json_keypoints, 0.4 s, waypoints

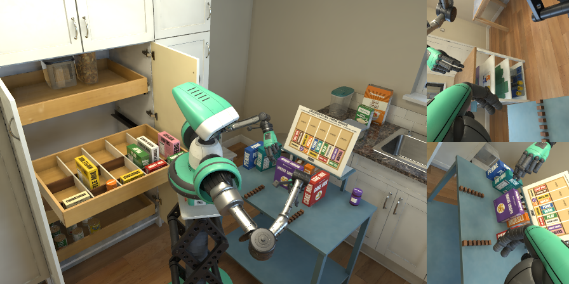R 390 -172 1141, 21 -4 -98, 16 99 0, 61, tips 15 9 124, 23 85 126, 6 85 126, -10 40 66, -21 39 59. L 430 203 1129, 45 -21 -87, 44 90 1, 61, tips 15 -9 124, 23 -85 125, 7 -85 125, -10 -41 66, -21 -39 59. Base. Camera -261 -1308 2153, 19 84 -50, 98 -20 4
{"right": {"points": [364.5, -167.8, 1258.5, 383.8, -212.6, 1141.6, 396.4, -132.3, 1141.2], "thumb": [15.2, 8.6, 124.5], "index": [23.4, 85.1, 125.6], "middle": [6.0, 84.7, 125.5], "ring": [-10.3, 40.3, 65.8], "little": [-21.4, 39.5, 59.4]}, "left": {"points": [375.8, 227.9, 1232.7, 447.4, 239.2, 1128.8, 411.9, 165.9, 1128.3], "thumb": [15.0, -8.6, 124.3], "index": [23.4, -84.5, 125.4], "middle": [6.7, -85.5, 125.3], "ring": [-9.9, -40.7, 66.0], "little": [-21.4, -39.3, 59.4]}, "base": [0.0, 0.0, 0.000]}

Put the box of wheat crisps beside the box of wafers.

{"right": {"points": [364.7, -166.7, 1258.6, 384.6, -211.8, 1141.9, 396.8, -131.8, 1141.2], "thumb": [15.3, 8.8, 124.5], "index": [23.3, 85.2, 125.6], "middle": [6.0, 84.4, 125.5], "ring": [-9.9, 40.0, 66.0], "little": [-20.8, 39.4, 58.7]}, "left": {"points": [376.4, 228.5, 1232.3, 448.2, 239.6, 1128.6, 413.0, 166.5, 1128.1], "thumb": [14.7, -7.9, 124.3], "index": [23.4, -84.4, 125.4], "middle": [6.8, -85.3, 125.3], "ring": [-9.9, -40.7, 65.8], "little": [-21.0, -38.9, 59.1]}, "base": [-0.7, 55.0, -0.215]}
